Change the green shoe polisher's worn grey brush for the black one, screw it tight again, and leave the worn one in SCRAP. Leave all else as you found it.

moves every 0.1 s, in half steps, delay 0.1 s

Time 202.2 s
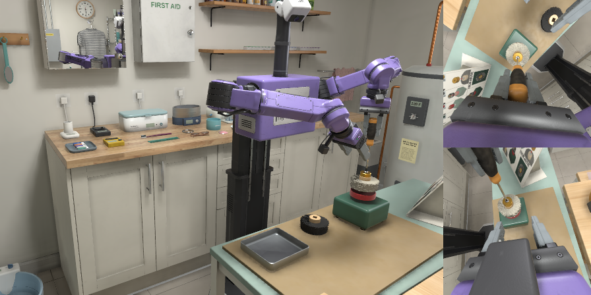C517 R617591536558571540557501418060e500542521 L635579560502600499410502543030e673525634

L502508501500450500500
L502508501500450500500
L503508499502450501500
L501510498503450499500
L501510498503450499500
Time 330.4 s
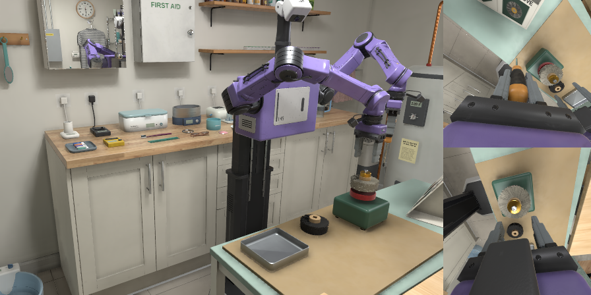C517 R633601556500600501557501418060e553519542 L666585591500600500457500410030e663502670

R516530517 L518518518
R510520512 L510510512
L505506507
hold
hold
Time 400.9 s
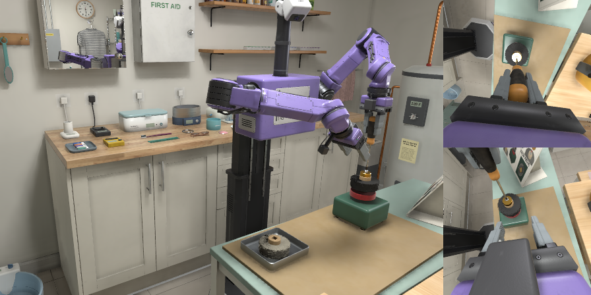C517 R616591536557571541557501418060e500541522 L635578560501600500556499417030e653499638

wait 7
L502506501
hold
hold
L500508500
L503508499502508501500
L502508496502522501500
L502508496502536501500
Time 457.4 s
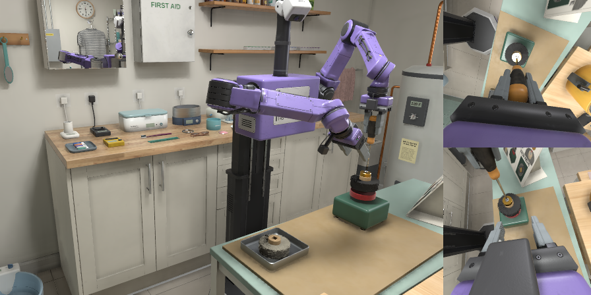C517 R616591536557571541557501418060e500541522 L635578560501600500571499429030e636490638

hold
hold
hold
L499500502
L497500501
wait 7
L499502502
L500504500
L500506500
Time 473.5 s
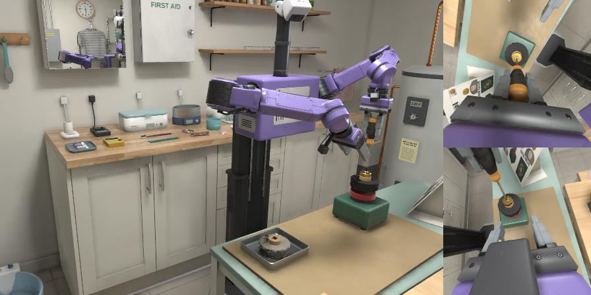C517 R616591536557571541557501418060e500541522 L635579560499600499424500565030e669516637

L500496500
hold
hold
hold
L500498500
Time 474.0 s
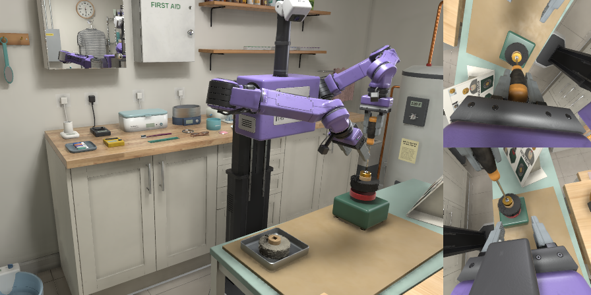C517 R616591536557571541557501418060e500541522 L635578560499600499424500565030e669515637

hold
L500496500
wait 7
L500500500500498500500
L500500500500472500500
L500500500500436500500
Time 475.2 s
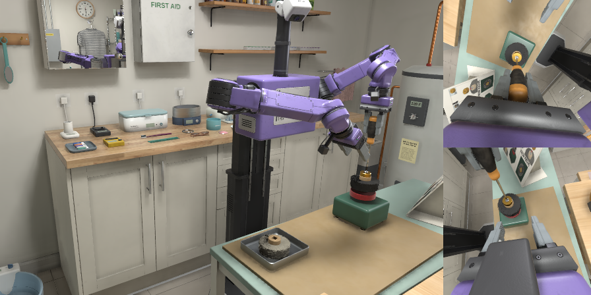C517 R616591536557571541557501418060e500541522 L635578560499600499424500565030e669515637

L500498500500406500500
L500498500500392500500
L500498500500386500500
L498500499501384498500
L498500499501384498500
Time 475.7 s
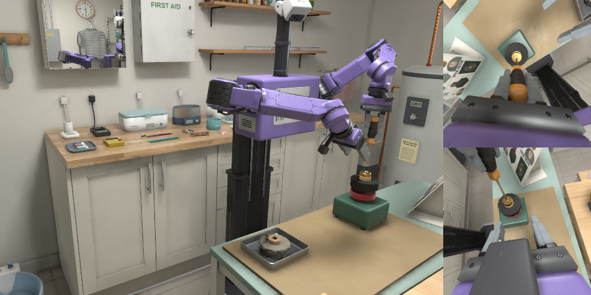C517 R616591536557571541557501418060e500541522 L635578560499600499401499513030e664509638

L497498501499384497500
L502498501498384499500e454460506
L501498503498382499500
L503498499500382500500
L502498501500382500500
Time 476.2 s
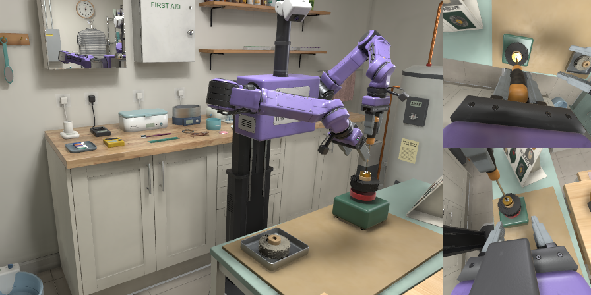C517 R616591536557571541557501418060e500541522 L635578560501600499421500438030e655500639

L503498499500382500500
L501498498501384498500
L500498500501384498500
L500498500501384498500
L501500503498382499500
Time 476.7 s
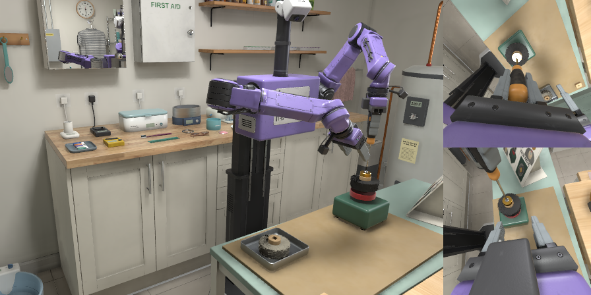C517 R616591536557571541557501418060e500541522 L635578560501600500490500401030e643493638

L499500502498382499500
L501500503498382499500
L502498501500386500500
L502498501500412500500
hold
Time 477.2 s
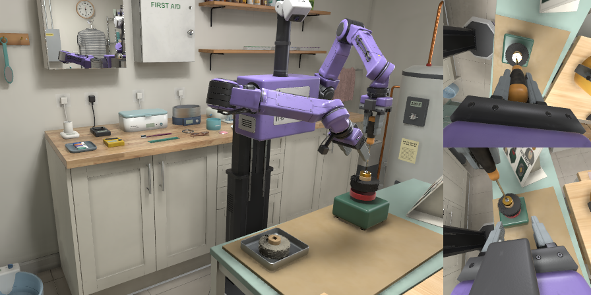C517 R616591536557571541557501418060e500541522 L634578561502600501564500424030e629489637

L500500500500476500500
hold
hold
L500498500
hold
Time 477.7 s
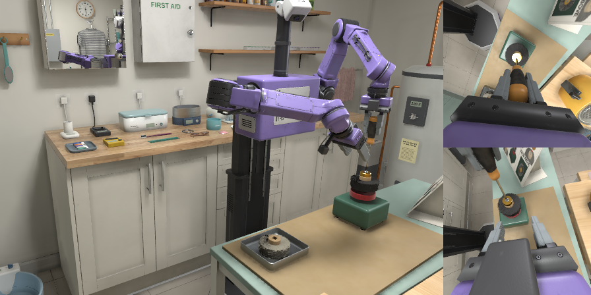C517 R616591536557571541557501418060e500541522 L634578560501600501580500441030e626489636

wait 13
L498498499
hold
hold
hold
hold
hold
hold
hold
hold
L500500500
L500502500
L499504502
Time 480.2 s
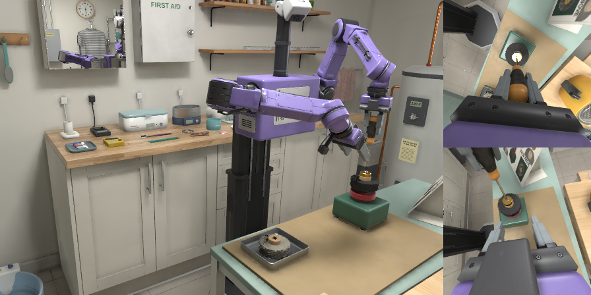C517 R616591536557571541557501418060e500541522 L634578560501600501580500441030e626489636

L499506502
L499506502
L500506500
L500506500
L502506501
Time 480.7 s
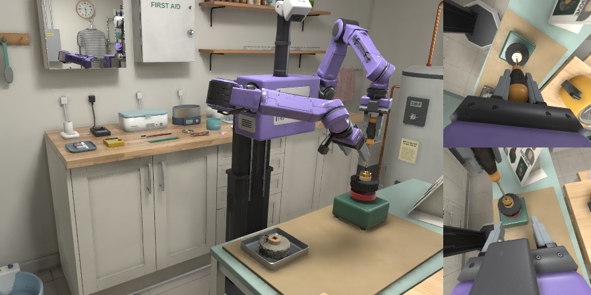C517 R616591536557571541557501418060e500541522 L634579560501600501580500441030e626489636

L502506501
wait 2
L500504500
L500506500
hold
L500508500
hold
L499510502500508500500
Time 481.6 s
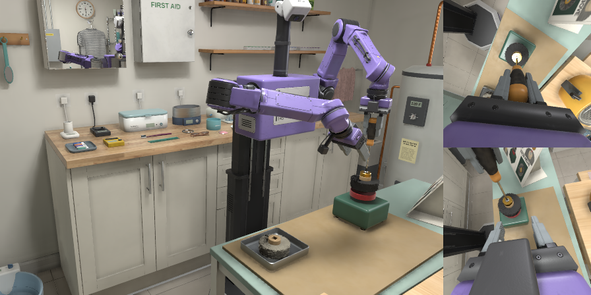C517 R616591536557571541557501418060e500541522 L634579560502600501580499441030e626489635

L499510502500528500500
L500510500502550501500
L500510500502564501500
L500510500502572501500
L504510502501574503500
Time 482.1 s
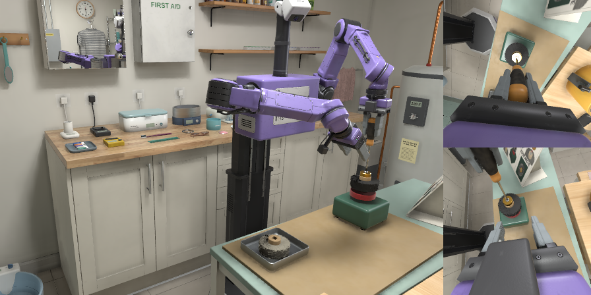C517 R616591536557571541557501418060e500541522 L634579560502600500567499426030e629489636

L500510500502576501500
L502510501502576501500
L503510499502572501500
L501500498500482500500
hold
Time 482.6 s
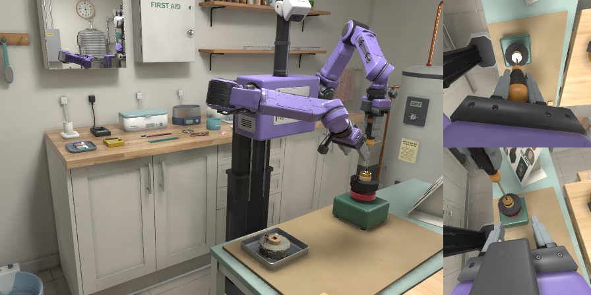C517 R616591536557571541557501418060e500541522 L634579560502600500525499403030e637491637

hold
hold
hold
L500502500
L502506501
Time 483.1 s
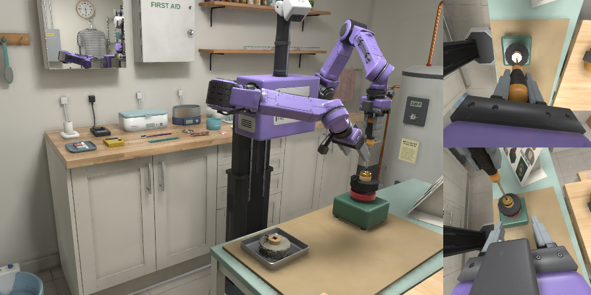C517 R616591536557571541557501418060e500541522 L634579560502600500541500409030e634491637

L500508500
L500510500
L501512498
hold
hold
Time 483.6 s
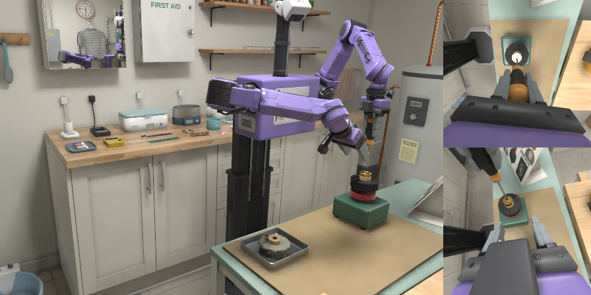C517 R616591536557571541557501418060e500541522 L634579560502600500541499409030e634491637

hold
hold
L504510500499502502500
L504510500499506502500
L501512498500508500500
L501512498500508500500
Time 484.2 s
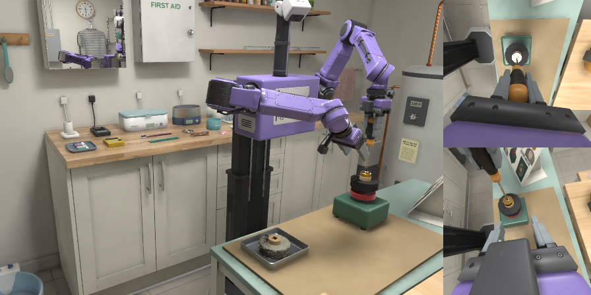C517 R616591536557571541557501418060e500541522 L634579560502600500540499408030e635491637

L501512498500508500500
L501510498500508500500
L501512498500508500500
L501512498500508500500
L500512500500508500500
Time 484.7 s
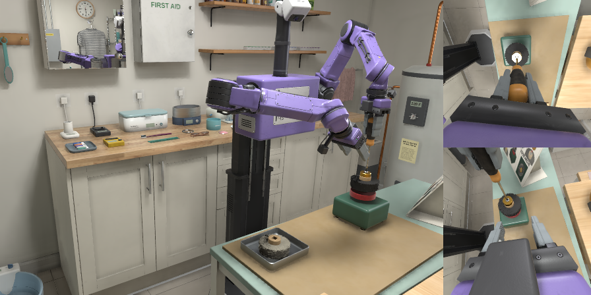C517 R616591536557571541557501418060e500541522 L634579560502600500536499407030e635491637

L500512500500508500500
L500510500500508500500
L500512500500508500500
L504512502499508502500
L504512502499508502500
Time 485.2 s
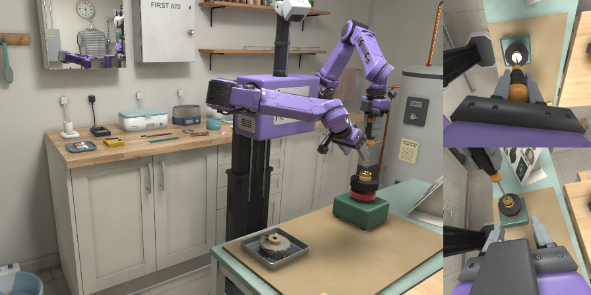C517 R616591536557571541557501418060e500541522 L634579560502600500531499405030e636491637

L502512496502508501500
L502512496502508501500
L502512496502508501500
L500512500500508500500
L500512500500508500500
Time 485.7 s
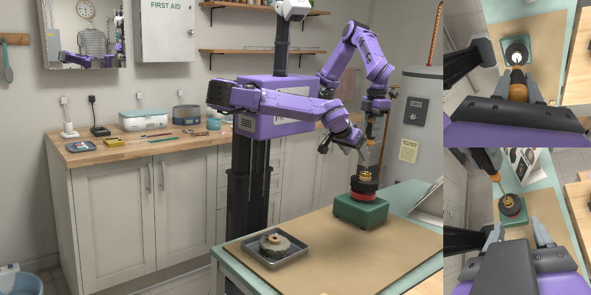C517 R616591536557571541557501418060e500541522 L634579560502600500526500404030e637492637

L500512500500508500500
L500510500500510500500
hold
L500512500500508500500
L502512501499510502500
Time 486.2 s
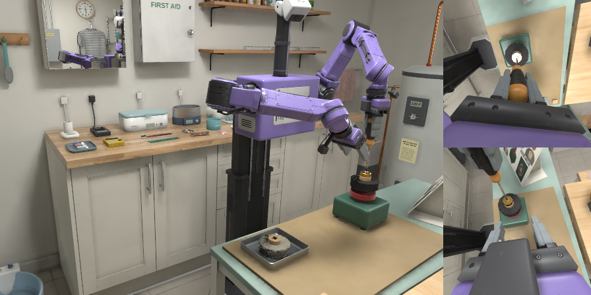C517 R616591536557571541557501418060e500541522 L634579560502600500522499402030e637492637

L504512502499512502500
hold
L503512499502508501500
hold
L499512497503508499500
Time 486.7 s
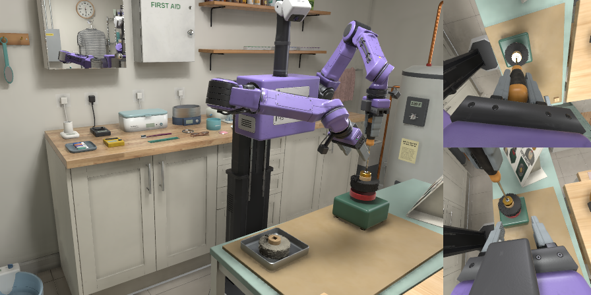C517 R616591536557571541557501418060e500541522 L634579560502600499518499402030e639492638

hold
hold
L502512501500506500500
hold
L502512501500506500500
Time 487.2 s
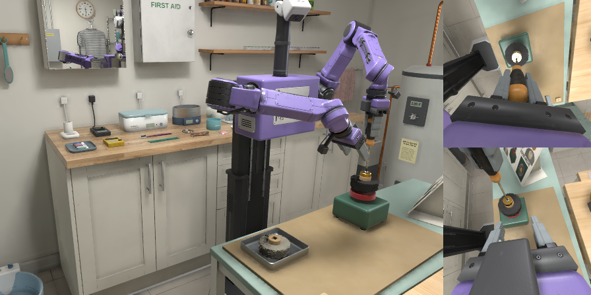C517 R616591536557571541557501418060e500541522 L634579560502600500516500401030e638492637

hold
L502510501500506500500
hold
L503512499502508501500
L503512499502508501500
L503512499502510501500
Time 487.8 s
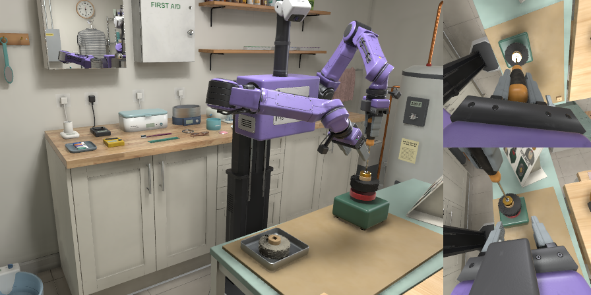C517 R616591536557571541557501418060e500541522 L634579560502600500514499401030e639492637

L502512501500510500500
L502512501500512500500
hold
L502512501500510500500
L502512501500510500500
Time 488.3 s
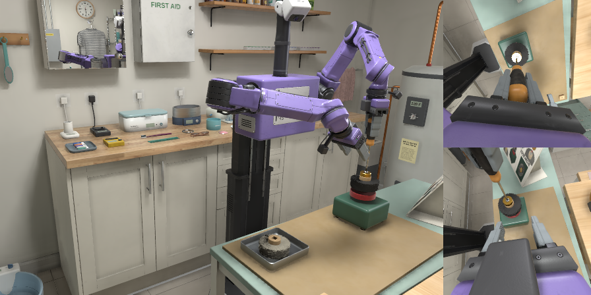C517 R616591536557571541557501418060e500541522 L634579560502600499510499400030e640492637

L503512499502512501500
L499512497503512499500
L499512497503512499500
L502512501500512500500
L502512501500510500500
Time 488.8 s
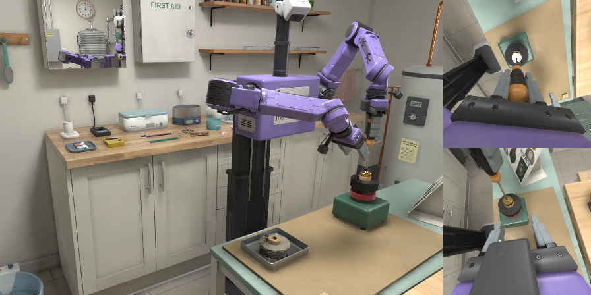C517 R616591536557571541557501418060e500541522 L634579560502600500504500400030e640493637

L502512501500510500500
L502512501500510500500
hold
hold
hold
